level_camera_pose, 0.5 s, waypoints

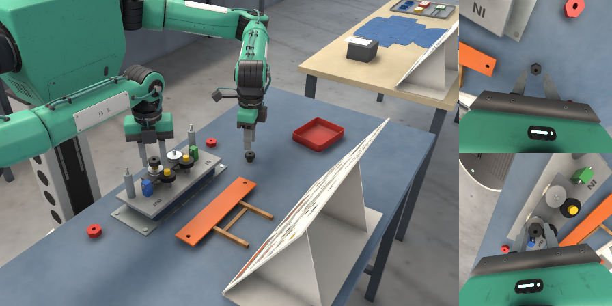R -192 598 824, 0 100 -1, 99 0 14, 35. L 54 644 976, 1 100 0, 27 0 96, 36. Base. Camera 713, 0 57 82, 100 1 0
R452650456500600499599500514035 L513661494501600500527500596036 B500500500

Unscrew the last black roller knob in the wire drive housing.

R452649456500600499600500503016
